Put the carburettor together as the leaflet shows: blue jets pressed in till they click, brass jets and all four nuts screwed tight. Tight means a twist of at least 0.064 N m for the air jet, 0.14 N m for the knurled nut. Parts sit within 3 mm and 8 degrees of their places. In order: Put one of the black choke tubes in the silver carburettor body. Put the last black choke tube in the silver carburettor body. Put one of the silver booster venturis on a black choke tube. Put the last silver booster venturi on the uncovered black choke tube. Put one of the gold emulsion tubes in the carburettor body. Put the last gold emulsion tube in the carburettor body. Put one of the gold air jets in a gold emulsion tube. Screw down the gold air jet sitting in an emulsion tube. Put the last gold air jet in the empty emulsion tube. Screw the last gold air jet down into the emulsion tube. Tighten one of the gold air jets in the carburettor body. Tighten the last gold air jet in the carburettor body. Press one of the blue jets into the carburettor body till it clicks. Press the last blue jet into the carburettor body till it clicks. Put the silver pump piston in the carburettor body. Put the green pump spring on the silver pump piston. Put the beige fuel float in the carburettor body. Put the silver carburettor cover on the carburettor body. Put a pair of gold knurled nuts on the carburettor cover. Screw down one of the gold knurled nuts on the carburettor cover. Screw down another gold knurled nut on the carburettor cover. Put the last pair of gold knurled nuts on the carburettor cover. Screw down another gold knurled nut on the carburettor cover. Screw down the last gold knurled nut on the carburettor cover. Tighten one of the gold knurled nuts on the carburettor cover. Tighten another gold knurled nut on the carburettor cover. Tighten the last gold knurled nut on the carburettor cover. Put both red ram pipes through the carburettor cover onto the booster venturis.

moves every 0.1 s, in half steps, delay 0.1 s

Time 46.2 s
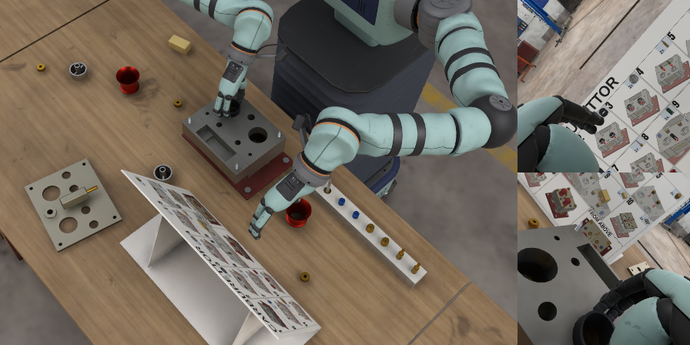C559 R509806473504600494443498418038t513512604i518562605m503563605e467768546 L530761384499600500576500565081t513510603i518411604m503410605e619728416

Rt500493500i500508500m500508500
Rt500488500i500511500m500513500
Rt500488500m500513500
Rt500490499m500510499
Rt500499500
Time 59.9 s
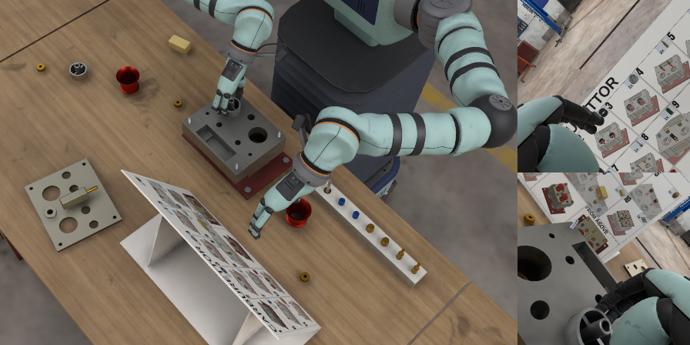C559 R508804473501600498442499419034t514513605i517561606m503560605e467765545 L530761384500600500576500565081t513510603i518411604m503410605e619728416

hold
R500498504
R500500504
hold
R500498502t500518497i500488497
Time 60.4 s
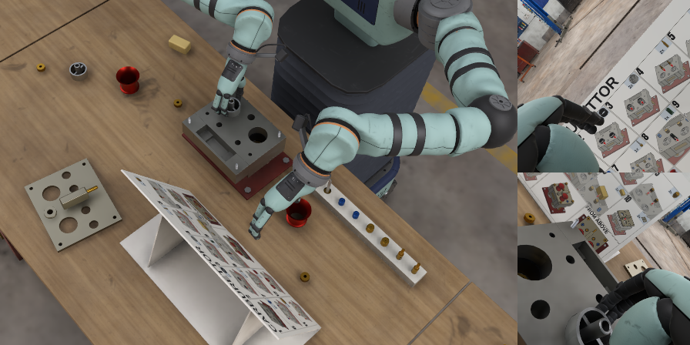C559 R508805473501600497442499419034t514513605i517561606m503560605e467765545 L530761384499600500576500565081t513510603i518411604m503410605e619728416

R500500502
hold
hold
R502500504
hold
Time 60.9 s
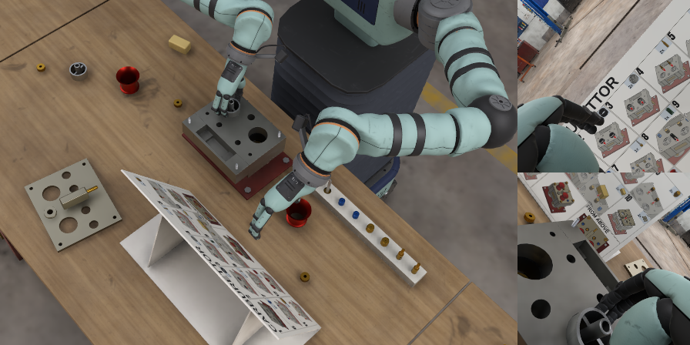C559 R508805473501600497442499419034t513513605i517561605m503560605e467766545 L530761384500600500576500565081t513510603i518411604m503410605e619728416

R500500502
hold
R500498504
R500500504t500517497
hold
R500502502
R500500502502500498500
hold
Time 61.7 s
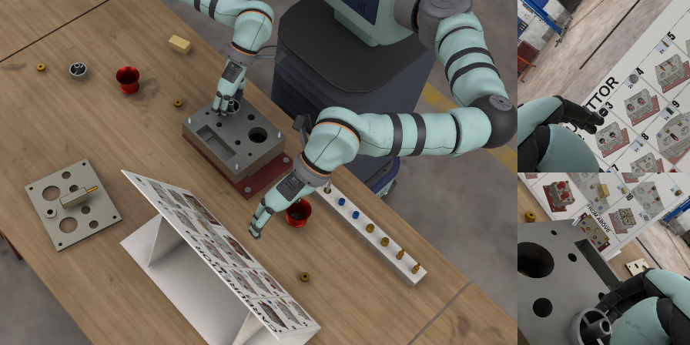C559 R508806473502600498442499419034t513513605i517561605m503560605e467766545 L530761384499600500576500565081t513510603i518411604m503410605e619728416

hold
R500498504502502500500
R500496502500500500500
hold
hold
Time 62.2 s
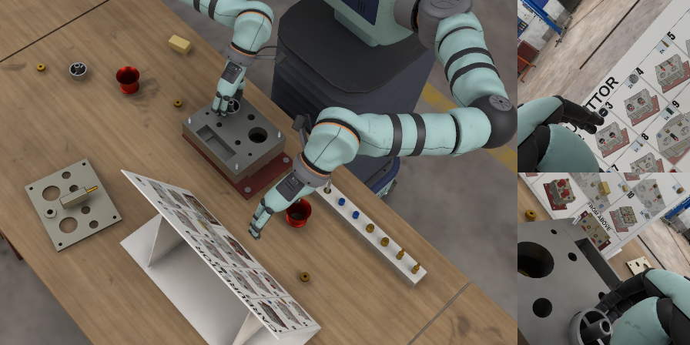C559 R508806473502600498442500419034t513513605i517561605m503560605e467766545 L530761384500600500576500565081t513510603i518411604m503410605e619728416

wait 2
Rt500517497
R500498504t500508499i500495499m500498499
Rt501500500i500501500m500501500
Rt500499500
Rt500498500i500501500m500502500
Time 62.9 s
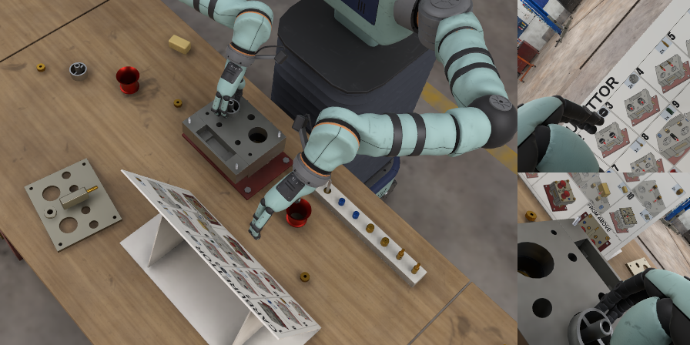C559 R508806473502600498442500419037t513512605i518562605m503561605e467766545 L530761384499600500576500565081t513510603i518411604m503410605e619728416

Rt500498500i500502500m500503500
Rt500497500i500503500m500504500
Rt500493500i500510500m500513500
Rt500493500i500511500m500516500
Rt500495500m500516500
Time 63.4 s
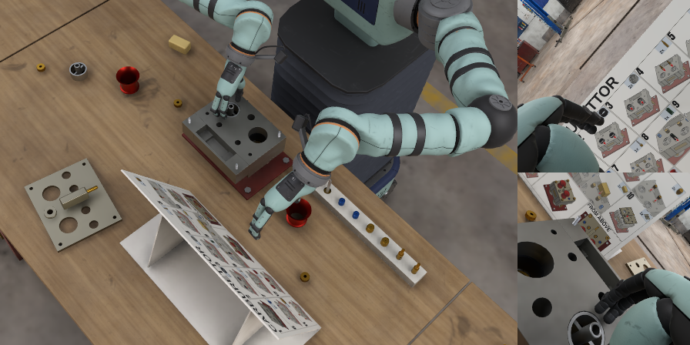C559 R508806473502600498442500419049t512507605i518569606m503568605e467766545 L530761384499600500576500565081t513510603i518411604m503410605e619728416

Rm501511499
hold
Rm501500500
Rm500495501
Rm499494501
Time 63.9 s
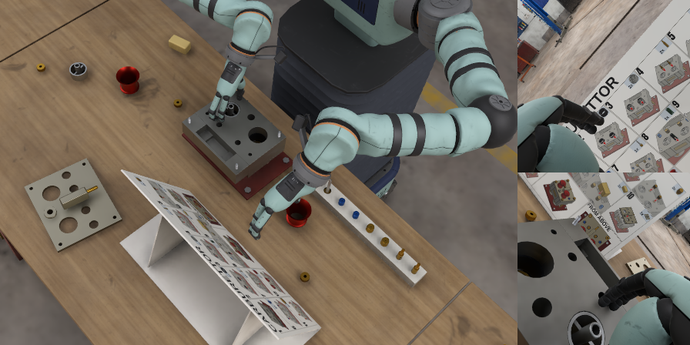C559 R507806473502600498442500419062t512503605i518575606m504581605e467766545 L530761384500600500576500565081t513510603i518411604m503410605e619728416

Rt500501500m499494501
hold
Rm500496500
hold
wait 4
R502500502
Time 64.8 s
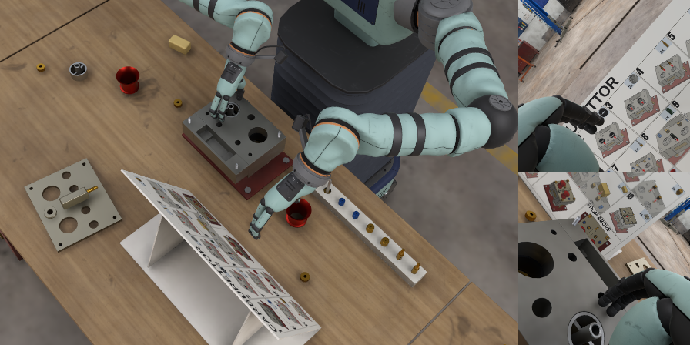C559 R508806473502600498442500419057t512504605i518575606m503574605e467766545 L530761384499600500576500565081t513510603i518411604m503410605e619728416

hold
Rm501500500
hold
Rm500501500
R500496502
R500484502
R500466502
R494444505
R481434510500502500500
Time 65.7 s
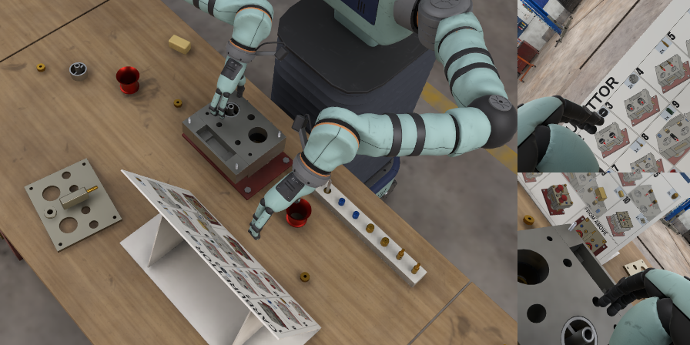C559 R507799473502600498442500419058t512504605i518575606m503574605e466761545 L530761384500600500576500565081t513510603i518411604m503410605e619728416

R454454523500512500500
R431480531500520500500
R423494534500520500500
R423498534500520502500
R421500534502520502500
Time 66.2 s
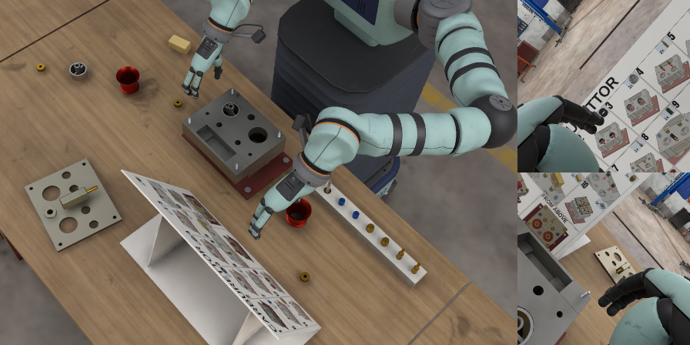C559 R490794480502600498430500429058t512504605i518575606m503574605e461755558 L529761384500600500576500565081t513510603i518411604m503410605e619728416

R423500534502520500500
R423502532500520500500
R420502528500520502500
R420502528502520502500e498506540
R423502530500520502500
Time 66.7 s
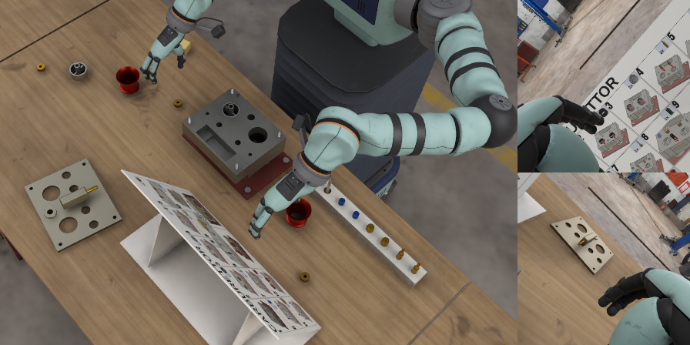C559 R468795489502600499418501443058t512504605i518575605m503574605e459755572 L529761384499600500576500565081t513510603i518411604m503410605e619728416

R423502534500520502500
R423502536500520502500
R423500534500520502500
R425498532500520502500
R427498532500520502500
